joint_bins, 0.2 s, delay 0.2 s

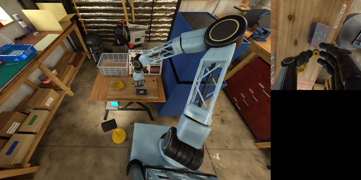R joints 21 48 62 115 -55 53 -129, 587 249 156, 0 0 -100, -94 -34 0, 20, tips 0 -22 176, 30 19 177, 0 22 178, -30 16 177. Torso joints 481. Camera 12 211 871, 57 6 -82, 11 -99 0

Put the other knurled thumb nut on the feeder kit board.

127 126 126 124 133 129 139 8 128 126 128 128 128 128 128 129 128 128 129 128 128
